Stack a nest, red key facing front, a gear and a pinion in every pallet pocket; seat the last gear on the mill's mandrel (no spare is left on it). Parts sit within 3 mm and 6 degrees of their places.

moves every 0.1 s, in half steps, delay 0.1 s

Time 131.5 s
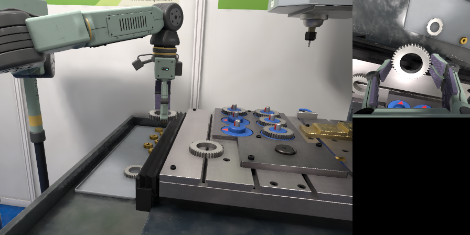C517 R496548432500600500493500600081e427505373

R606484487499524498500
R608490486499524496500
R606494487499524496500
R608496484499524498500
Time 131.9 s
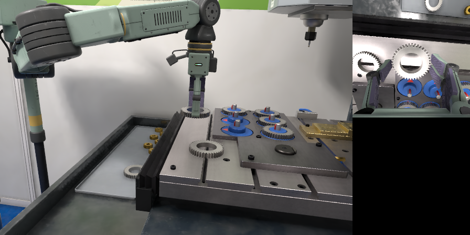C517 R519545430500600500511500599081e442501381

R604500486499522498500
R596502487499516496500
R576502490497510497500
R555502492
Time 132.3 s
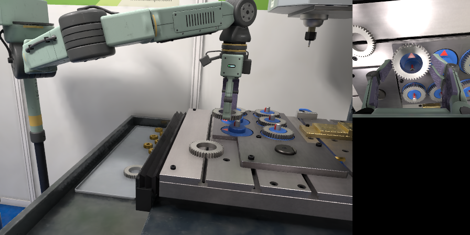C517 R540545427500600501525499597081e456501393

R530502495
R509500496499500498500
hold
hold
